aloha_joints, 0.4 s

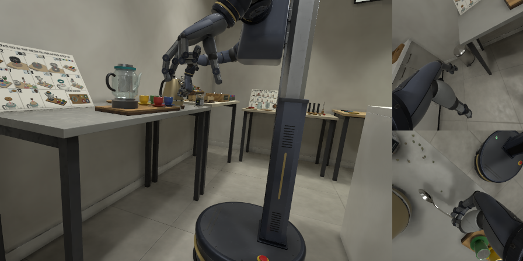R joints 69 58 -89 104 63 -68 -126, 551 -311 892, 78 -5 -63, -63 3 -78, 0, tips 15 39 124, 24 52 126, 6 52 125, -10 43 56, -22 41 51. L joints 63 147 -110 128 109 -12 -27, 144 539 957, 1 0 -100, -97 -26 0, 96, tips 15 12 123, 24 -106 124, 7 -106 126, -10 -40 66, -21 -39 60. Torso joints 744. Base. Camera -37 1022 931, 32 -93 -19, -94 -33 7
[1.094, 2.557, -1.928, 2.233, 1.903, -0.208, -0.467, 1.00, 0.015, 0.012, 0.123, 0.024, -0.106, 0.124, 0.007, -0.106, 0.126, -0.010, -0.040, 0.066, -0.021, -0.039, 0.060, 1.197, 1.017, -1.551, 1.808, 1.094, -1.185, -2.194, 0.00, 0.015, 0.039, 0.124, 0.024, 0.052, 0.126, 0.006, 0.052, 0.125, -0.010, 0.043, 0.056, -0.022, 0.041, 0.051, 0.744, 0.000, 0.000, 0.000]

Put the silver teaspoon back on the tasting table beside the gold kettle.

[1.096, 2.557, -1.930, 2.232, 1.904, -0.208, -0.469, 1.00, 0.014, 0.012, 0.123, 0.024, -0.106, 0.124, 0.007, -0.106, 0.126, -0.010, -0.040, 0.066, -0.021, -0.039, 0.060, 1.140, 0.981, -1.628, 1.705, 0.962, -1.177, -2.182, 0.00, 0.015, 0.046, 0.122, 0.023, 0.049, 0.124, 0.006, 0.049, 0.124, -0.010, 0.043, 0.055, -0.021, 0.041, 0.051, 0.744, 0.000, 0.000, 0.000]
